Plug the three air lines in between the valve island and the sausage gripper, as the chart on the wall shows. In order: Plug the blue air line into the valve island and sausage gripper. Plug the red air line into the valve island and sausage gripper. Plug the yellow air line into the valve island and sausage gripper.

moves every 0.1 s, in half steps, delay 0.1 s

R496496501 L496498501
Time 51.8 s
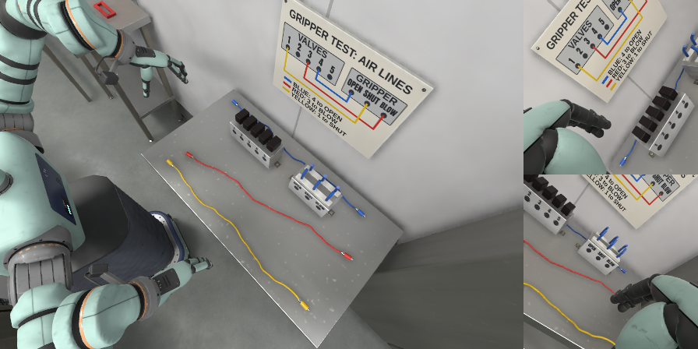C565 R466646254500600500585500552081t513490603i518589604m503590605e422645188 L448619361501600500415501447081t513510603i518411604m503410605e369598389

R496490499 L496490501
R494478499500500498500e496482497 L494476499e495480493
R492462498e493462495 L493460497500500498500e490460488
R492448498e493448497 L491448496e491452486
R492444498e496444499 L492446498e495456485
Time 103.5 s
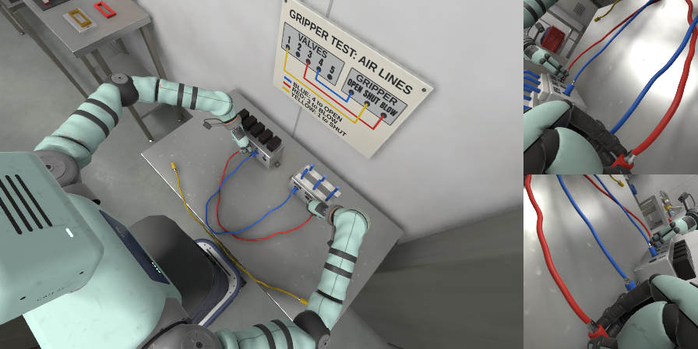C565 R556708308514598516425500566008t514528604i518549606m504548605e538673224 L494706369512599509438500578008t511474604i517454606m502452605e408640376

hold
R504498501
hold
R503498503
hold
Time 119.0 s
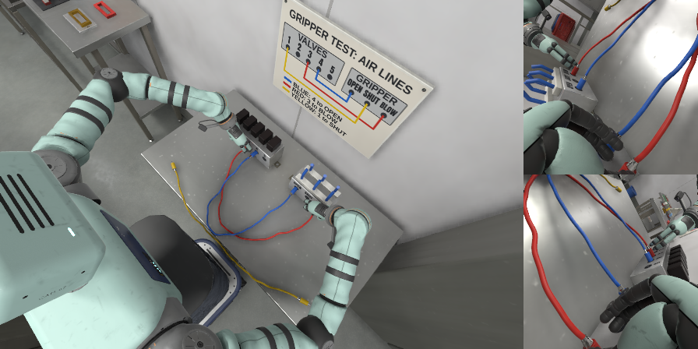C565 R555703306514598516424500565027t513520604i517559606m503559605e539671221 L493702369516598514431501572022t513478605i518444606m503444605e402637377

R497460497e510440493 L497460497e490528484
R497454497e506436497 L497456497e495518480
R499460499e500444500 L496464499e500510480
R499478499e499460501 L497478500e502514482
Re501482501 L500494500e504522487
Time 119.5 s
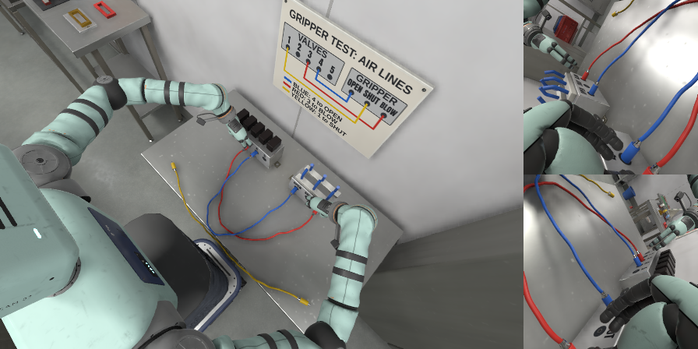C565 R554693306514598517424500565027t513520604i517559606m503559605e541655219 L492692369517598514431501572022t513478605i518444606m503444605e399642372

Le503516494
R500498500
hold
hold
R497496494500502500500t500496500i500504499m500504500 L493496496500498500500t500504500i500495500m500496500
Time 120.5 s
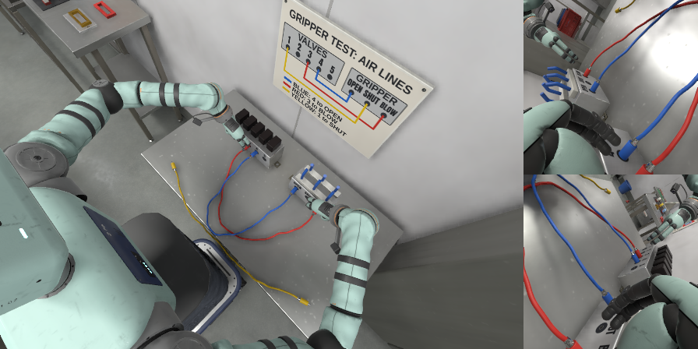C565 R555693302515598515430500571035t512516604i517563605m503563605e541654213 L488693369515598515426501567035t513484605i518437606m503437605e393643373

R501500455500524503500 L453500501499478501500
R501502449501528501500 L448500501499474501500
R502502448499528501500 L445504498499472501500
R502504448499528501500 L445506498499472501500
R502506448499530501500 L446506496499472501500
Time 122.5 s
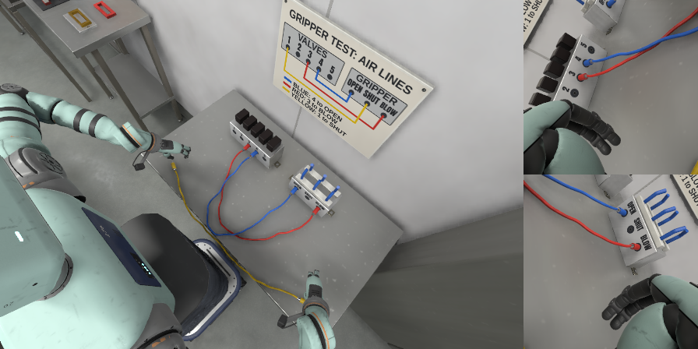C565 R546705245515599496528499596035t513516604i517563605m503563605e512648155 L433704357497599515403501474035t513484605i518437606m503437605e342638357

R486520469499526499500 L469522485499478501500
R490522476497524500500 L479522490499478501500
R494522489499518501500 L489522494500486500500
R499520499500510500500 L497522497501492501500
R499518501 L500522500
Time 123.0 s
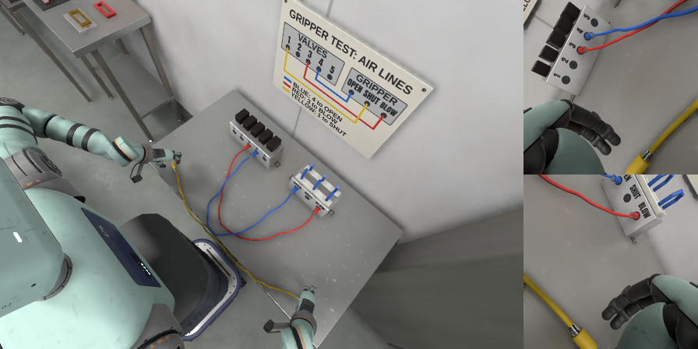C565 R542711239514599493547500588035t513516604i517563605m503563605e503655153 L426710354495599514409501458035t513484605i518437606m503437605e339643353

R499518501 L500518500
R499514501 L500512500
R500510500 L501510499
R500506500 L501506499
R500502500 L501502501
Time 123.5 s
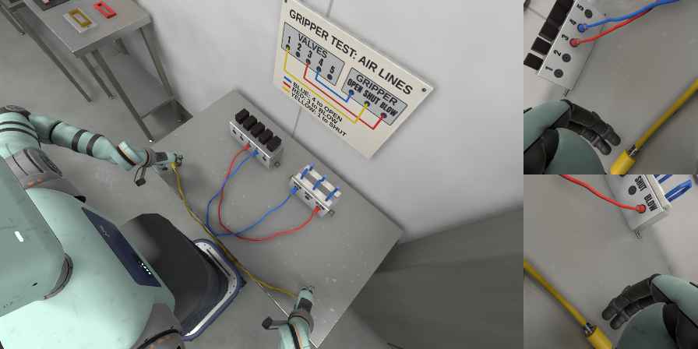C565 R542716239514599492548500588035t513516604i517563605m503563605e501659154 L427716354493599514410500457035t513484605i518437606m503437605e339648351

L501500501
hold
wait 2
L499498499
R500498500
R501498501 L500498500
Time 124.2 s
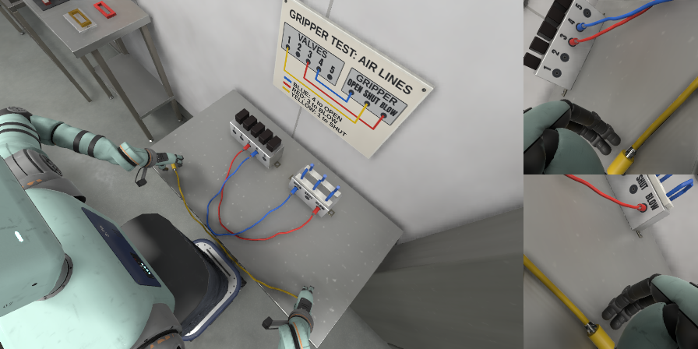C565 R542717239514599493548500588035t513516604i517563605m503563605e501659154 L427716354493599514410500457035t513484605i518437606m503437605e339649351

hold
hold
hold
R500500500500498500500 L500500500
R501502501 L501502501
R503502500500496500500 L503502503500502500500
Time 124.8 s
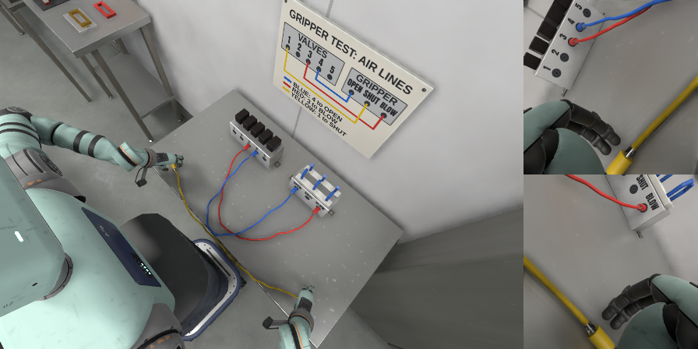C565 R543717239514599493547500588035t513516604i517563605m503563605e502659154 L427716354493599514410500457035t513484605i518437606m503437605e339649351

R503502500500496500500 L503502503
R504502501500496500500
L500500503
hold
hold
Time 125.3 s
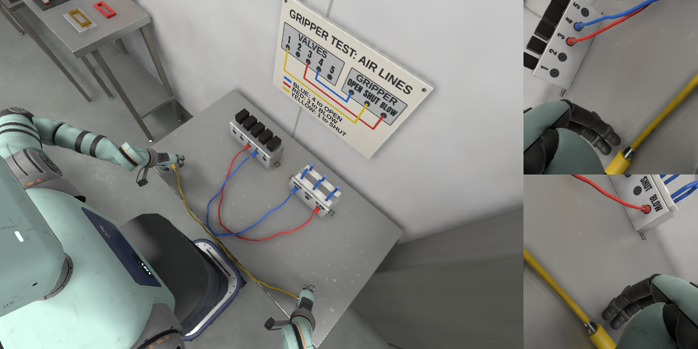C565 R544718239514599493544500590035t513516604i517563605m503563605e503658155 L427717355494599514409500457035t513484605i518437606m503437605e340649351

hold
R499498501t500506500i500496500m500495500 Lt500494500i500506500m500505500
R497498503
Lt500494500i500506500m500505500
Rt500505500i500496500m500495500 Lt500495500i500506500m500505500
R500498500t500504500m500495500 Lt500496500i500506500m500505500
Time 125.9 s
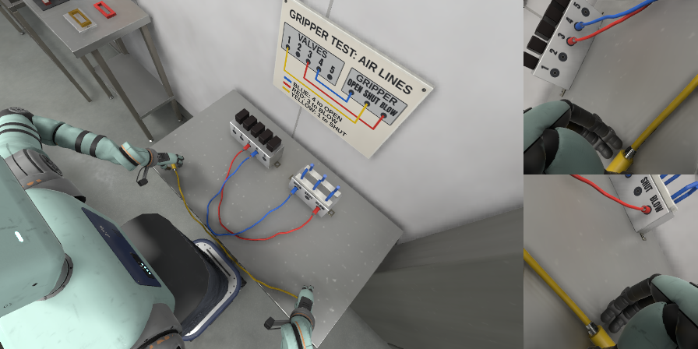C565 R543718240514599493544500590025t513521604i517559605m503558605e503658155 L427717355494599514410500457024t513478605i518443606m503442605e340649351

Rt500504500i500497500m500495500 Lt500496500i500507500m500505500
Rt500504500i500497500m500495500 Lt500496500i500507500m500505500
Rt500504500i500497500m500495500 Lt500495500i500507499m500505500
Rt500504500i500497500m500495500 Lt500495500i500506499m500505500
Rt500499500i500497500m500499500 L499500499t500500499i500502499
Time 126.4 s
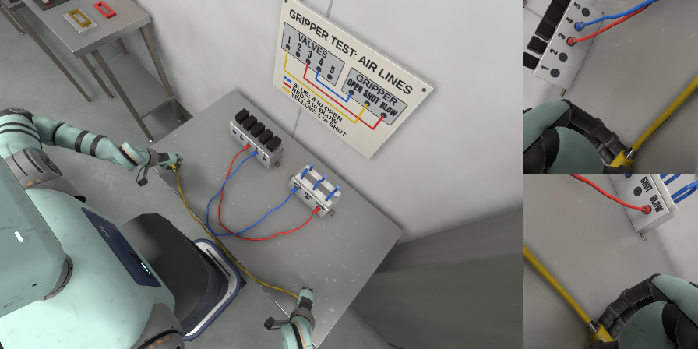C565 R543718240514599493544500590014t513526605i517555605m503551605e503658155 L427717355494599514410500457012t513474605i518450606m503449606e340649351

Rt500499500i500496501m500501500 Lt501486495i499511496m501504498
Lt503473488i498519492m501507496
Ri500495500 Lt505464481i498524488m501510494
Ri501493500 Lm500511494
Rt500502499i501495499m500499499 Li494521489
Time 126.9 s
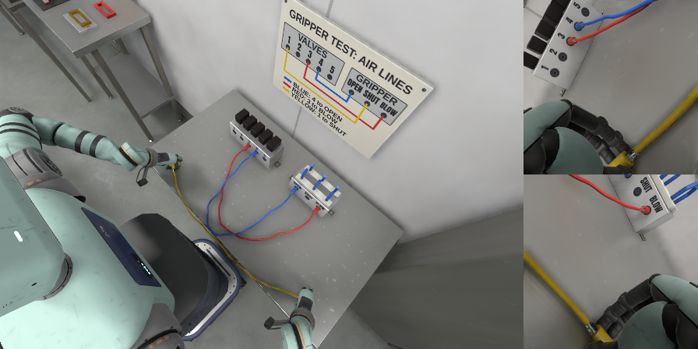C565 R543718240514599493544500590014t513525605i517550606m503552606e503658155 L427717355494599514410500457009t512473604i521453605m504450605e340649351

Rt501516495i500491496m500495498
Rt503529488i499484492m501491496 Li498523488
Rt505536482i498478488m501488495
hold
hold
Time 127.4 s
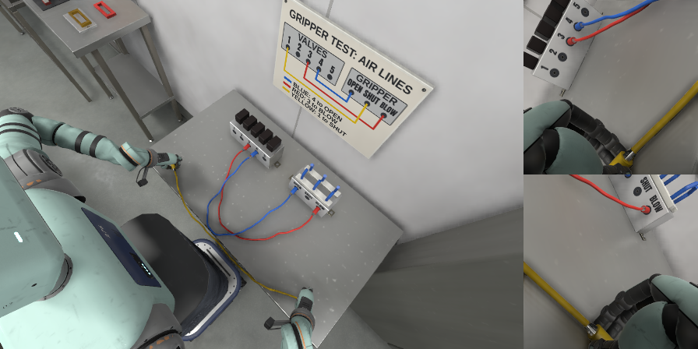C565 R543718240514599493544500590009t512528604i519548605m504550605e503658155 L427717354494599514410500457009t511472604i517452606m503450605e340649351

Rm500488494
R500498500 L501496501500502500500
R500494500500498500500 L500494500
R501486501 L499488501
R501478501500498500500 L500480503500502500500
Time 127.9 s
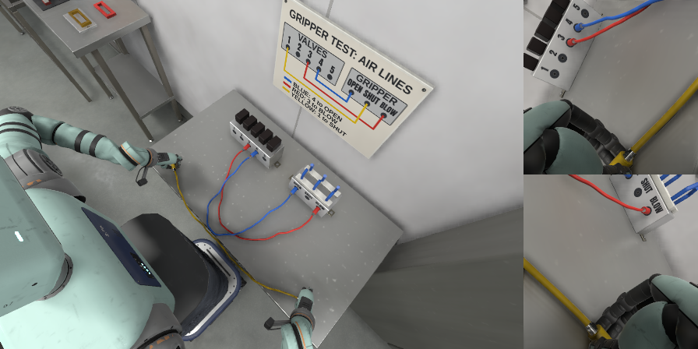C565 R543717240514599493544500590009t512528604i518548605m503550605e503658155 L427717355494599514409500458009t511472604i517452606m503450605e340649351

R501472501500498500500 L501472504500504500500t508466482
R504464504500496500500e511482497 L500464506499506499500
R507458507e520474497 L503458509499506499500
R510452507500494500500e527464499 L507454513500506500500
R511450509501492501500 L510452516500508500500
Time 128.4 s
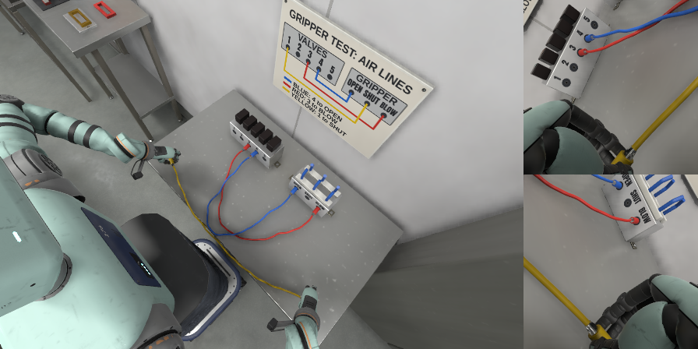C565 R545707241515599494540500592009t512528604i518548605m503550605e508651154 L428706357495599514407501463008t514472604i517452606m503452604e340639355

R515448513501494501500 L512450519500508500500
R517452514500494500500 L515452519500508500500
R517456514500492500500 L517454520500510500500
R518460519500490500500t506533482 L519458523500512500500t504466482i499525487m501509496
R519462529500488500500 L525460526499514499500
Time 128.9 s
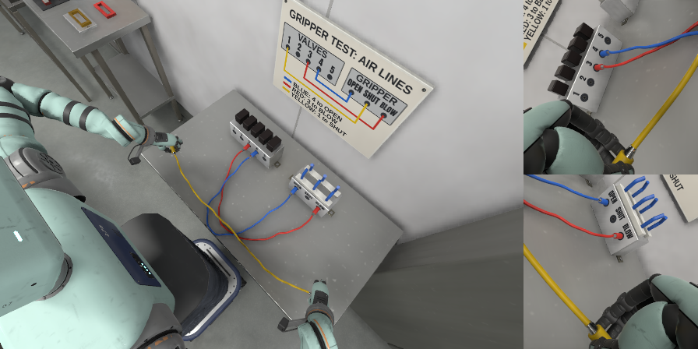C565 R549696245515599495534500594008t512528604i518548605m503549605e515642155 L432695362496599515404501471008t514472604i517451606m503452604e342629359

R522464537500486500500 L532464530500514500500
R525464546500486500500 L538466533500514500500
R525468551500486500500 L542470535499514499500
R518476553501486501500 L541478533500514500500
R511484548503484500500 L536486529501516499500
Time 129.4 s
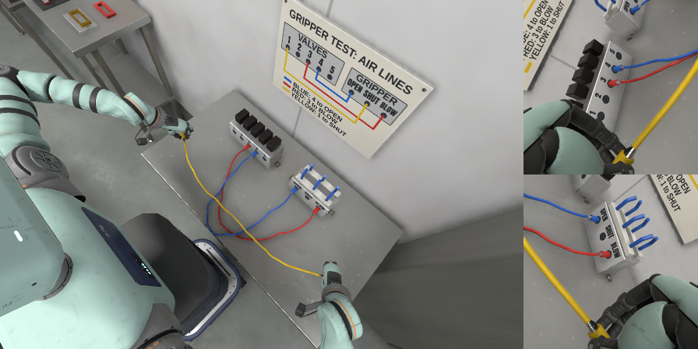C565 R556687257515599496521501598008t514528604i518549605m503549604e527636164 L443687370498599515401500484008t514472604i518452606m503452605e348625364

R499490545501480499500 L534490523501518499500
R492496547501476499500 L529494516501520499500
R487500549501476499500e518536544 L528498512501522499500
R484502555501474499500 L530502510501524499500
R482502559500474500500 L530506510500522500500
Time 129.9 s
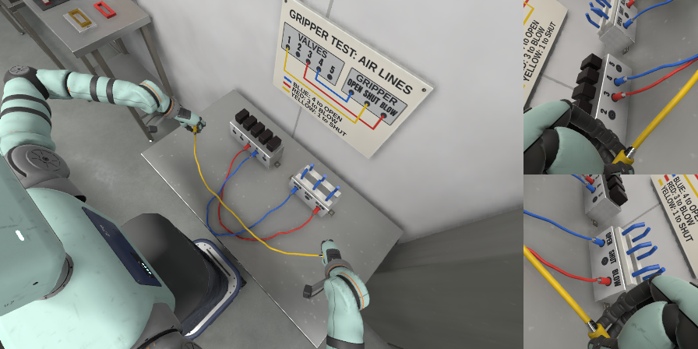C565 R555687273516599500498500600008t514528604i518549605m503549604e535645179 L453686376502599516400501506008t514472604i518452606m503452605e358630368

R479502562500476500500 L527506510500522500500t503466482
R475504560501474499500 L527506507501524499500
R472506558503474500500 L527506505501524499500
R472508555501476499500 L524508505501522499500
R472508555501476499500 L523508503500522500500
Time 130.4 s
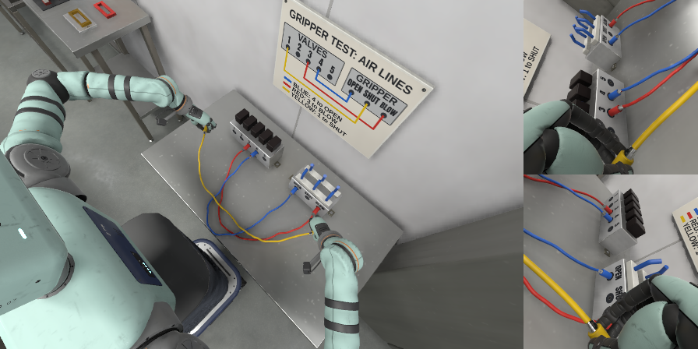C565 R549689290516599504474500596008t514528604i518549605m503549604e539652195 L461689379505599515404501528008t513472604i518452606m503452605e366635371

R474508553500474500500 L523510503500522500500
R478510549500474500500 L523512503501522499500
R484510546501474499500 L523512503501522499500
R488510542503476500500 L521514505500522500500
R491512534501478499500 L521514505500522500500
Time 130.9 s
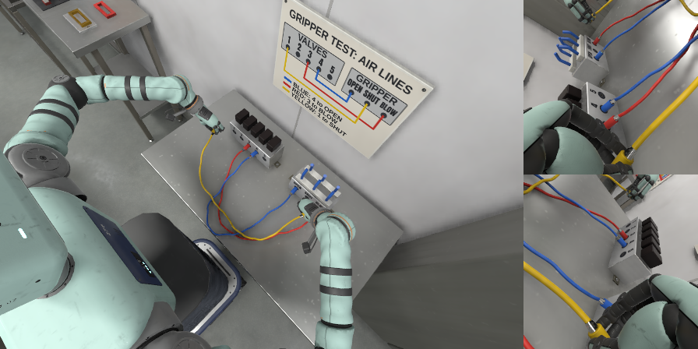C565 R545692303515599508452500588008t514528604i518549605m503549604e540655208 L468693380508599514411501546008t513472604i518452606m503452605e373640372

R495516527500480500500 L521516505501520499500
R498520524500482500500 L520520506503518500500
R498526521500484500500 L517524506501518501500
R498530518500486500500 L514526503500516500500
R498530516501488499500 L513526502500514500500
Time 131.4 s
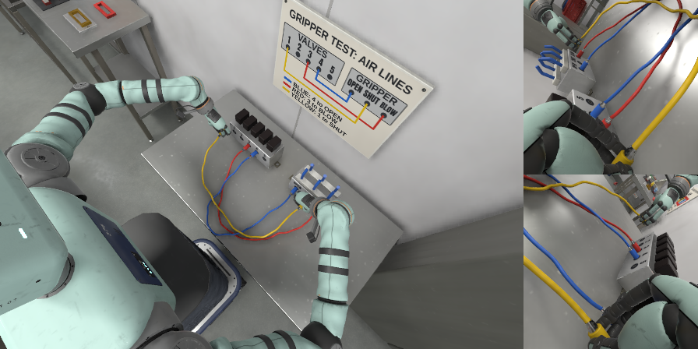C565 R544699311513599510437500578008t514528604i518549605m503549604e539658219 L473699382511599512422501562008t513472604i518452606m503452605e383646371

R501528513501490499500t503532483i499476488 L513524502500514500500
R500524508500492500500 L511520500501512499500
R500518506500494500500 L507516499501508499500
R501512501501494499500 L503510500500506500500
R500506500 L503504500t503466482
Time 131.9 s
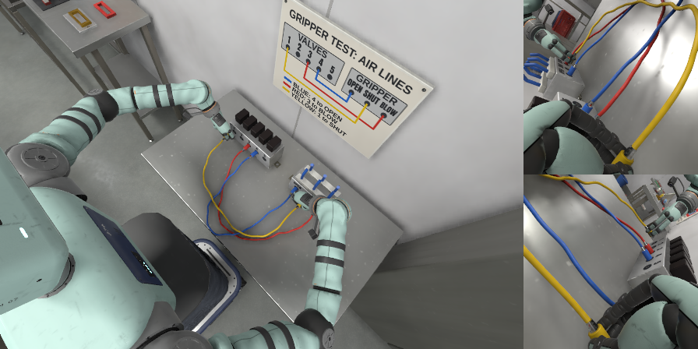C565 R544707314512599512431500572008t514528604i517549606m503549604e537661225 L477706382512599511429501570008t513472604i518452606m503452605e389651370

R499502499 L500502500501502501500
hold
hold
hold
hold
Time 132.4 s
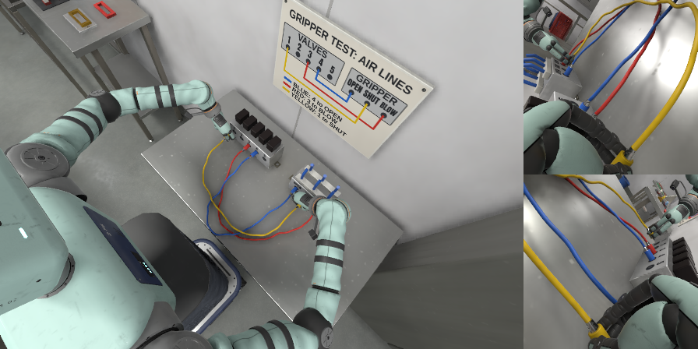C565 R544708315512599512430500571008t514528604i517549606m503549604e536662226 L477707383512599511430501572008t512472604i518452606m503451605e391651370

hold
L499494496
hold
hold
hold
R501496499 L501498501
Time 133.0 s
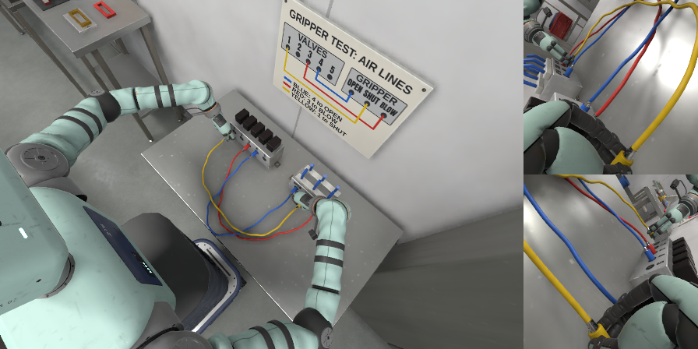C565 R545708315512599512430500571008t514528604i517549606m503549604e536662226 L477707382512599511430501572009t512472604i518452606m503451605e391651370

R503494500500498500500t502532483 L503498503
R503494503501498499500 L504498504
R504496504501498499500 L506498506
R506496503501498499500 L504496504
R504496501 L503496503
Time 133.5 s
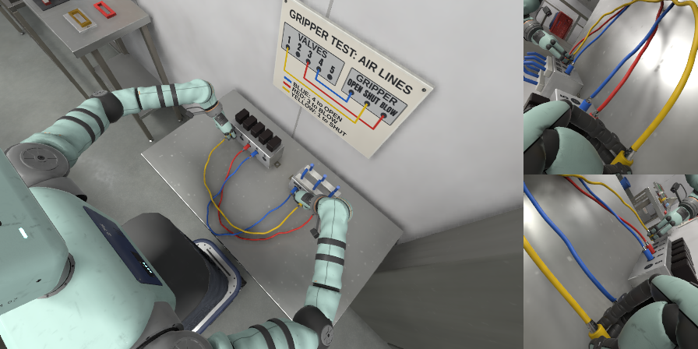C565 R546707316512598513429500570008t513528604i517549605m503549604e536661227 L478707384512599511430501572009t512472604i518452606m503451605e393651370

hold
hold
hold
R500496500 L500496500
R503498503 L503496503
R504500504 L504496504
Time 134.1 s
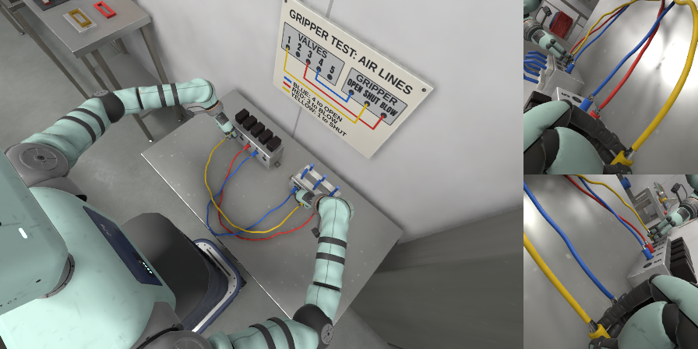C565 R547707316513598513429500570008t513528604i517549605m503549604e536661228 L479707385512599511430501572009t512472604i518452606m503451605e394651370

R504498504 L504496504
R506496506 L506496506
R507496507 L506496506
R507498504 L506498506
L506498506
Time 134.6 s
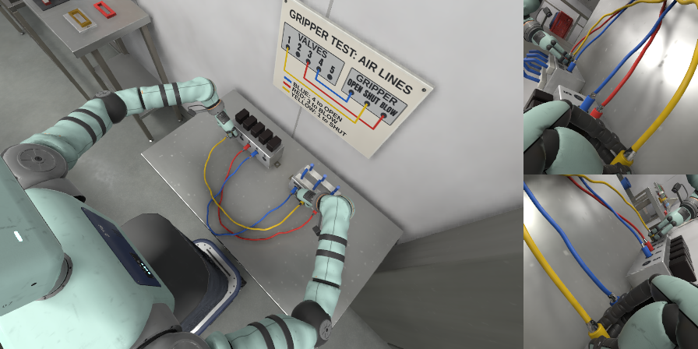C565 R547707317513598513429500570008t513528604i517549606m503549604e536661230 L480707386512599511430501572009t512472604i518452606m503450605e396651369

R507498504 L506498506
L504498507
R508498503 L504498507
R510498504 L506498509
R508498506t501532483i499476487 Lt505467483i498525486m501511494
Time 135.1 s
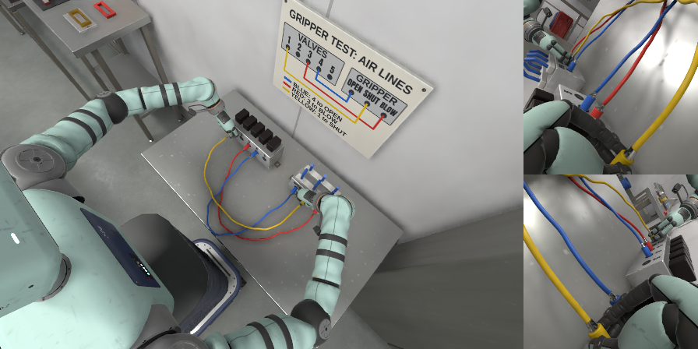C565 R548707318512598513428500570008t514528604i517549606m503549604e536661231 L480707386512599511430501572009t512472604i518452606m503450605e397651369

R508498506 L506500509
hold
R510498507 L507498510
hold
hold
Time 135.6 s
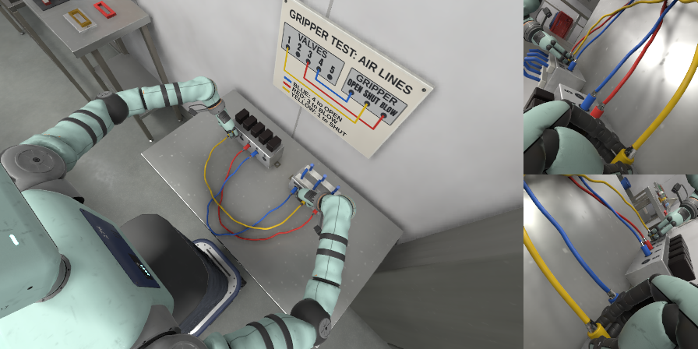C565 R548707318512598513429500570008t513528604i519549605m504549605e536660231 L480707386512599511430501572009t513472604i518451606m504450605e398651369

R507498507 L506500509
R507498507
L504498507
R508498506 L506498509
hold
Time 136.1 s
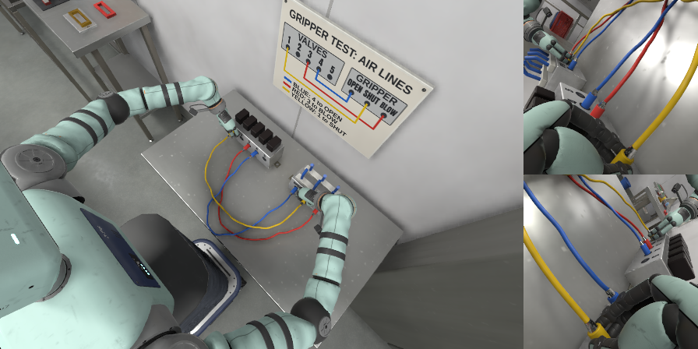C565 R549707318512598513429500570008t513528604i519549605m504549604e536660232 L481707387512599511430501572009t513472604i518451606m504450605e398651369

R510498507 L504498510
L506498511
hold
hold
L507500510
hold
